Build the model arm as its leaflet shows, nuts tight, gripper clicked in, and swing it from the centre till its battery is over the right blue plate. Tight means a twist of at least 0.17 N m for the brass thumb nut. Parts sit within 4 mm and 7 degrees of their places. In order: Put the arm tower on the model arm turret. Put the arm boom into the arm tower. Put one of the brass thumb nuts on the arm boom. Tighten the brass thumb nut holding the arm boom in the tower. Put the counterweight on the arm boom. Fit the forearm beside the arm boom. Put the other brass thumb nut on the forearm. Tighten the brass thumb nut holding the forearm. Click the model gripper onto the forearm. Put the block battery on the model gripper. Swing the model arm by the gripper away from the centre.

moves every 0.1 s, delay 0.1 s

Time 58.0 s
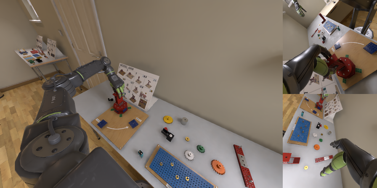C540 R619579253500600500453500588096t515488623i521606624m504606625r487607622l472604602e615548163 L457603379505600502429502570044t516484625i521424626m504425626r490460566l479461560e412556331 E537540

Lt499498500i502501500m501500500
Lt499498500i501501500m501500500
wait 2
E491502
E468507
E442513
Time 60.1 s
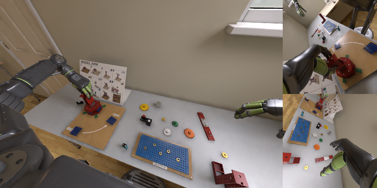C544 R605577292500600500426500568096t515488623i522606624m505606625r487587622l473595607e631547206 L410602359504600504410502543041t515481625i523426625m506425626r490460566l479461560e383555297 E518544

Rr505468448l506454454
Rl504483460
Rr500500489l501499482
Rl500501494
R500503501500499500500t500509501i500487501m500490500r500500499l501501496 L500494499
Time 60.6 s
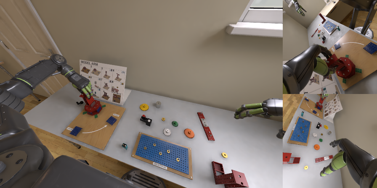C544 R605577292500600500426500568096t515488623i523606624m506606625r490540567l478538564e631547206 L410602359504600504410502543041t515481625i523426625m506425626r490460566l479461560e383555297 E518544

R500512507500495500500t500512501i500485501m500488500 L500480499
R501524515500490500500t500514501i501487500m500488500 L504468498500498500500
R501538524500485500500t500512500i501489500m500488500 L513463495499495500500
R501548530500482500500t500512500i500495500m500488500 L522467490499491501500
R501553533500480500500t500505500i500495500m500495500 L531477487499487501500
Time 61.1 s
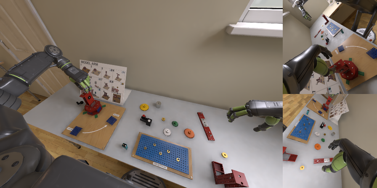C544 R605590301500600499416500554067t515505624i524586625m506589625r490540566l479539560e631548215 L413589357504600503407502538040t515481625i523426625m506425626r490460566l479461560e383552297 E518544

R501555534500479500500t500504500i500497500m500495500 L537484484499485501500
R500554534501479500500t500507500i500495500r500500499l500500499e489516555 L539487483499484500500
R500552532501480499500t500501500i500499500r499500500e484518555 L540487483499484500500e493495488
R501544528501483499500t499500500r500500501 L539487483499484500500
R500536520501487499500t500498500r500500501 L538487484499484500500
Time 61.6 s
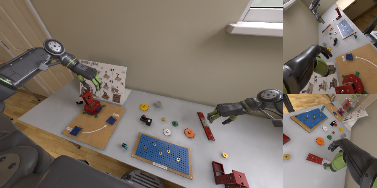C544 R606620319500600499402500518054t515512624i524581625m506582625r490540566l479539559e627556244 L434580349501600502401500510040t515481625i523426625m506425626r490460566l479461560e378550290 E518544

R500527511501493499500 L534489485499486500500
R501517503500497499500 L528490487500489499500
R501508499 L519493490500492499500
R500501499 L511496494500495500500
L505498498
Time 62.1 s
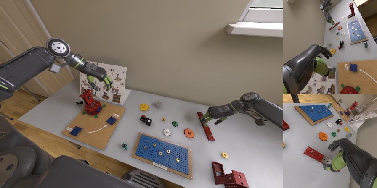C544 R606631324500600499400500508056t515511624i524582625m506582625r490540566l479539559e620564255 L448576343500600501401500489040t515481625i523426625m506425626r490460566l479461560e377549288 E518544

hold
L500499499
hold
hold
hold
R502499499
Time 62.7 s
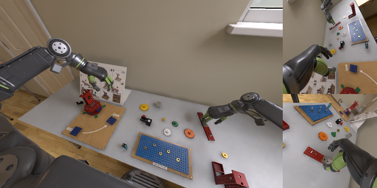C544 R606631324501600499400501509056t515511624i524582625m506582625r490540566l479539559e620564255 L449576342500600501401500488040t515481625i523426625m506425626r490460566l479461560e377549288 E518544

hold
hold
hold
R500508498
R500518498
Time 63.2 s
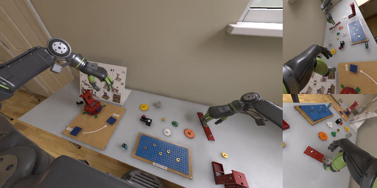C544 R606631324501600499400501509056t515511624i524582625m506582625r490540566l479539559e620564255 L449576343500600501401500488040t515481625i523426625m506425626r490460566l479461560e377549288 E518544

R500523499l500500501
R501522499
R501519499501500500500
R500514499
R499506499
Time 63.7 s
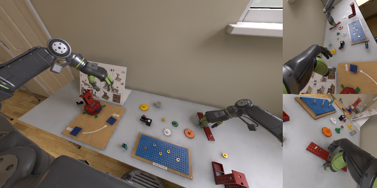C544 R606643324500600500400500509056t515511624i524582625m506582625r490540567l479539560e618569257 L449576343500600501401500488040t515481625i523426625m506425626r490460566l479461560e377549288 E518544

Re500497503
hold
Rm501501500
Rt500505500i500495500m501495500
hold
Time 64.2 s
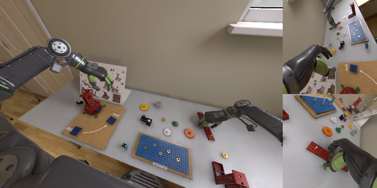C544 R606644324500600500400501509056t515511624i524582625m506582625r490540567l479539560e618569258 L449575343500600501401500488040t515481625i523426625m506425626r490460566l479461560e378549288 E518544

Rt500505500i500495500m500495500
Rt500504500i500495500m500495500
Rt500504500i500495500m500495500
Rt500504500i500495500m500495500
Rt500504500i500495500m500495500
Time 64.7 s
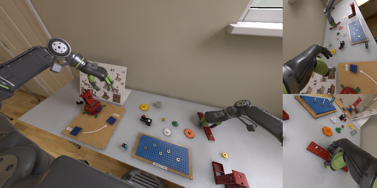C544 R606644324500600500400500509040t515519625i524575625m507573625r490540567l479539560e618569258 L449575343500600501401500488040t515481625i523426625m506425626r490460566l479461560e378549289 E518544

Rt500504500i500495500m500495500
Rt500504500i500495500m500495500
Rt500505500i500494500m500498500
Rt499500500i500494500m499500500
R501500499t500502499i500499499m500498499
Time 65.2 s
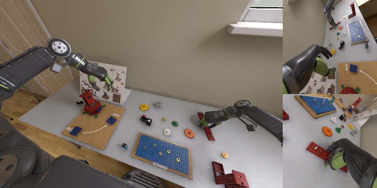C544 R606643324500600500400500509031t515522625i524568626m506569626r490540567l479539560e618569258 L449575343500600501401500488040t515481625i523426625m506425626r490460566l479461560e378549289 E518544

Rt500510497i499496498m500494498r500500498l500500498
Rt502519495i499492498m500491497r500500497
Rt502523494i498489498m499489497r500500497l501500497
Rm499489496r500500497
Rr500500497l501501498
Ri499490497r500500497l501500498
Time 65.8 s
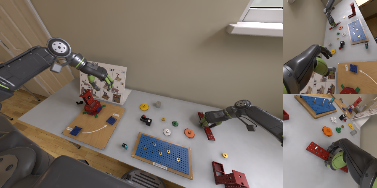C544 R606644324500600500400500508029t515524624i524567625m506568625r490540563l479539557e618569258 L449575343500600501401500488040t515481625i523426625m506425626r490460566l479461560e378549289 E518544

Rr500500497l500500498
R500497499
R501485498r500501497l500500498
R501471496
R501463491r500501498l500501498
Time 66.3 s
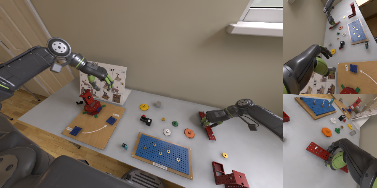C545 R606640323501600500400501509029t515524624i524567625m506567625r490540559l479540554e618568257 L449575342500600501401500488040t515481625i523426625m506425626r490460566l479461560e377549288 E518544

R502460487
R502458486
R502458485r499501499l500501499e510481483
R502460485e509480485
R502460486 Le501501501
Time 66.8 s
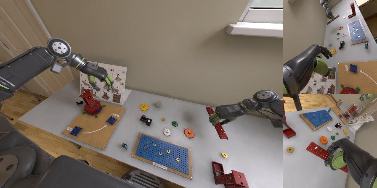C544 R607619317501600500400501509029t515524624i524567625m506567625r490541557l478541552e625559247 L449576343500600501401500488040t515481625i523426625m506425626r490460566l479461560e377549288 E518544

R502460485r500502499
R502457486
R503461485
R503460486
R502460486
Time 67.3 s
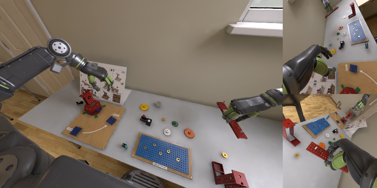C544 R609597309501600500400501509029t515524624i524567625m506567625r490543556l478542551e629550238 L449576343500600501401500488040t515481625i523426625m506425626r490460566l479461560e377549289 E518544

R502461486
R501467488
R501475491
R501483494
R501489496
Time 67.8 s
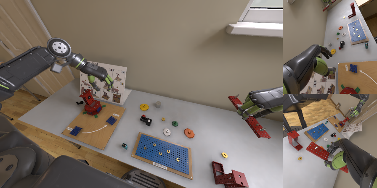C544 R610580304500600500400500509029t515524624i524567625m506567625r490543556l478542551e630545234 L449576343500600501401500488040t515481625i523426625m506425626r490460566l479461560e377549289 E518544

hold
hold
R499499499
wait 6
B501501503
B502506511
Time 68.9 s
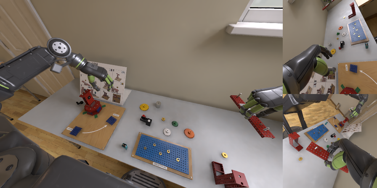C544 R610578303500600500400500509029t515524624i524567625m506567625r490543556l478542551e630544233 L449576343500600501401500488040t515481625i523426625m506425626r490460566l479461560e377549289 E518544

B504512524
B506518536
B508524548
B510529557
B511533565
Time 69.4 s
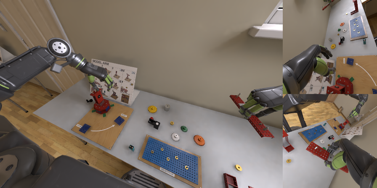C544 R609578304500600500400500509028t515524624i524567625m506567625r490543556l478542551e628544234 L449575343500600501401500488040t515481625i523426625m506425626r490460566l479461560e376549289 E518544

R498498499 B511535570
B511537574
B512538576
B512538576
B511537572
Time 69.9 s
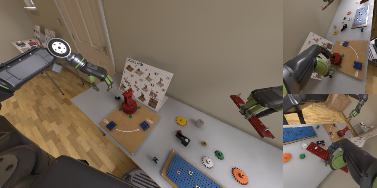C544 R610578303500600500400500509028t515524624i524567625m506567625r490543556l478542551e629544233 L449576342500600501401500488040t515481625i523426625m506425626r490460566l479461560e377549288 E518544

B511535568
B510530561
L501498498500500500500 B508526552
B507521542
B505515530
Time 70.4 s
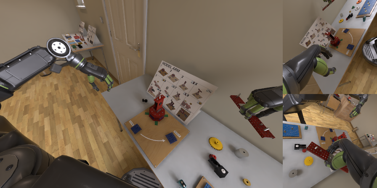C545 R610578303500600499400500508028t515524624i524567625m506567625r490543556l478542551e630544232 L449576342501600501401501488040t515481625i523426625m506425626r490460566l479461560e378549288 E518544

B503509518
hold
hold
R493490502500503500500 B500500500
R480483508500507500500
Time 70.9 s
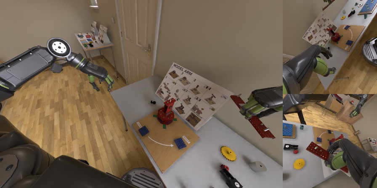C544 R610578303500600500400500508028t515524624i524567625m506567625r490543556l478542551e630544233 L449575342501600501401501488040t515481625i523426625m506425626r490460566l479461560e378549289 E518544

R460488517501512500500
R444498524501517500500
R438503526500520501500e496495514
R438505526501521501500
R439505525501521501500
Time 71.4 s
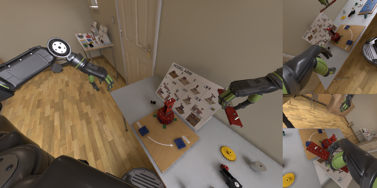C544 R587575313500600499406500533028t515524624i524567625m506567625r490543556l478542551e628542238 L449576343500600501401501488040t515481625i523426625m506425626r490460566l479461560e378549289 E518544

R438504525501520501500
R438504526501520501500e484486534
R437504526502521501500e478481538
R438504526502521500500e472481542
R441506524501520500500e467483543
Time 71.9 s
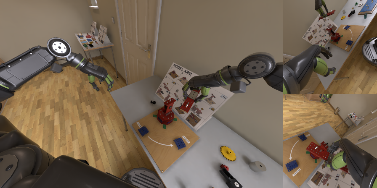C544 R554578328500600500425500567028t515524624i524567625m506567625r490543556l478542551e620536255 L449576343500600501401500488040t515481625i523426625m506425626r490460566l479461560e378549289 E518544

R452514520501516501500e470491536
R466523514501512501500e476499527
R483524507501507500500
R495520502
R501512500
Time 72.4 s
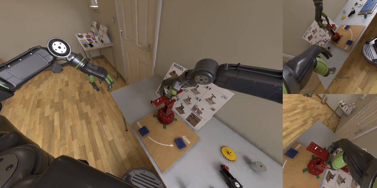C545 R531587338500600500445500583028t515524624i524567625m506567625r490543556l478542551e607532272 L449576342501600501401501488040t515481625i523426625m506425626r490460566l479461560e378549288 E518544

R501504499
hold
hold
R501502499500500501500
R502505499499500502500
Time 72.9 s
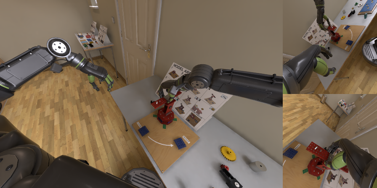C544 R531590338500600501445499584028t515524624i524567625m506567625r490543556l478542551e606534273 L449576343501600501401501488040t515481625i523426625m506425626r490460566l479461560e378549288 E518544

R503508499
R502509499
R500509499
R500509499
R500510498499500500500
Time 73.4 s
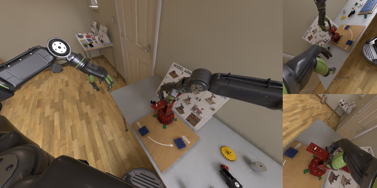C544 R531595338498600500445499584028t515524624i524567625m506567625r490543556l478542551e607537273 L449576343500600501401501488040t515481625i523426625m506425626r490460566l479461560e378549289 E518544

R501509498
R502508499
hold
hold
R502502499t500519495m500487495
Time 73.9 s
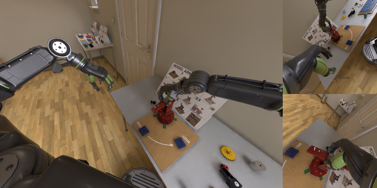C544 R531597339498600499445500584026t517526624i524565625m506569626r490543556l478542551e607538275 L449575343501600501401501488040t515481625i523426625m506425626r490460566l479461560e378549290 E518544

R502496499501500499500
R501491499e499491499
R500486498502500500500
R499484497502500500500
R500485497
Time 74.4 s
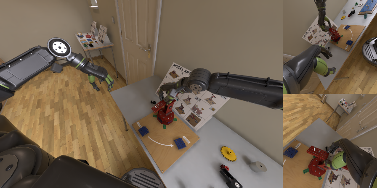C545 R531594338500600500445500584026t517526624i524564625m506568626r490543556l478542551e606535273 L449576343500600501401501488040t515481625i523426625m506425626r490460566l479461560e378549288 E518544

R500491498501500500500t499519495i499494498
hold
hold
hold
hold
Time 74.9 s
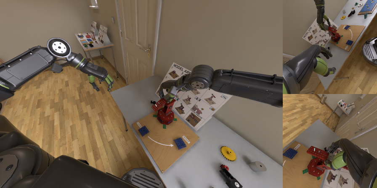C545 R531591338500600501445499584026t516525624i523564624m506568626r490543556l478542551e607534273 L449576343500600501401501488040t515481625i523426625m506425626r490460566l479461560e378549288 E518544

hold
R501498498
R502498498
hold
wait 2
R503499498499499506500
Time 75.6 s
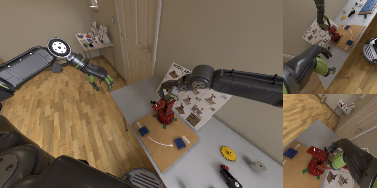C545 R531590338500600501445499584026t516525624i523564624m506568626r490543556l478542551e607534273 L449576343500600501401501488040t515481625i523426625m506425626r490460566l479461560e378549288 E518544

R505499497498498513500
R507499497497498516500
R507499497497498516500t499519495i500495499
R506499497497497516500
R506499497497497516500
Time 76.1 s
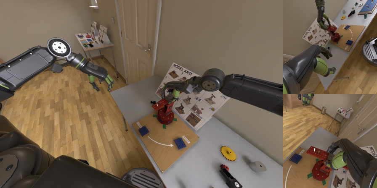C544 R533590337476597496444489582026t515525624i524564624m506569626r490543556l478542551e613542268 L449576343500600501401501488040t515481625i523426625m506425626r490460566l479461560e378549289 E518544

R506499497497498516500
R505499496497498514500
R504499498499499509500
hold
hold
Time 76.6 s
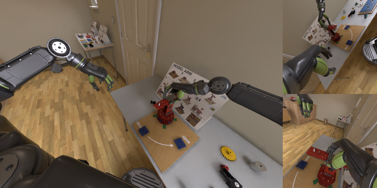C544 R534590336454589491445479581026t514525624i524564625m506569626r490543556l478542551e617553262 L449576343500600501401501488040t515481625i523426625m506425626r490460566l479461560e378549288 E518544

hold
R502499498499502500500
R504500498498503501500
R503500498498502501500
Rt501519495i499497499m499486494
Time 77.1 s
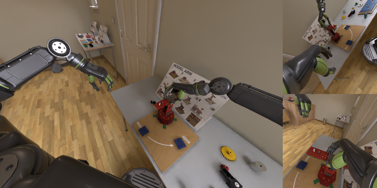C544 R535590336453588491447480583026t514525624i524564625m506569626r490543556l478542551e618553262 L449576343501600501401501488040t515481625i523426625m506425626r490460566l479461560e378549288 E518544

hold
hold
R500500499
R500503500
R501505500
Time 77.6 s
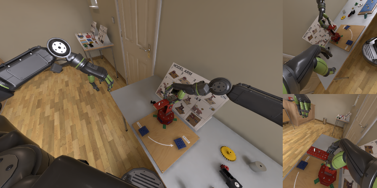C544 R535591336453588491447481583026t515525624i523564625m505568625r490543556l478542551e618553262 L449576343501600501401501488040t515481625i523426625m506425626r490460566l479461560e378549288 E518544

R501505499
hold
hold
hold
R500504499e500500500
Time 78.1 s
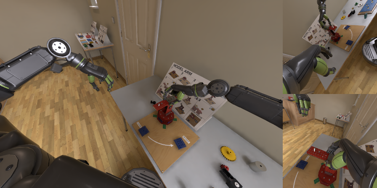C544 R535593336453588491447481583026t515525624i523564625m505568625r490543556l478542551e618555262 L449576343500600501401501488040t515481625i523426625m506425626r490460566l479461560e378549288 E518544

R500510499e500501500
R500511499e499504501
R500510499i499495498
R501508499
Rt498517495
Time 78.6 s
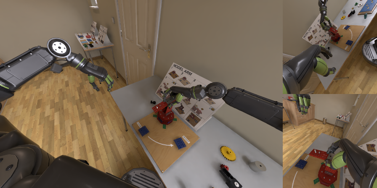C544 R534596337453588492447480583022t516527624i523559623m505569625r490543556l478542551e618556263 L449576343501600501401501488040t515481625i523426625m506425626r490460566l479461560e378549289 E518544

hold
hold
R501502498
R501496498
R501491499
R500488499
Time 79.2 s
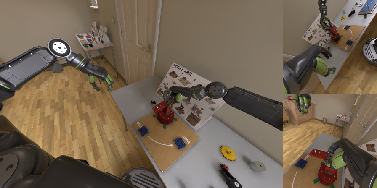C544 R535596337454588491447481583022t516527624i522558622m505569625r490543556l478542551e617555263 L449576343500600501401501488040t515481625i523426625m506425626r490460566l479461560e378549289 E518544

R500490497
hold
hold
Rt497516495
hold
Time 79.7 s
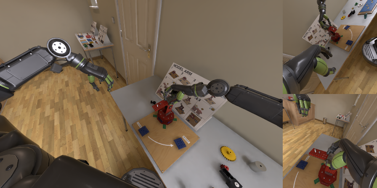C544 R534593336454588491447481583022t516527624i522558622m505569625r490543556l478542551e618554262 L449576343501600501401501488040t515481625i523426625m506425626r490460566l479461560e378549289 E518544

hold
R502499500496498506500
R503498501492495511500
R504498502490493513500
R503497502491493513500
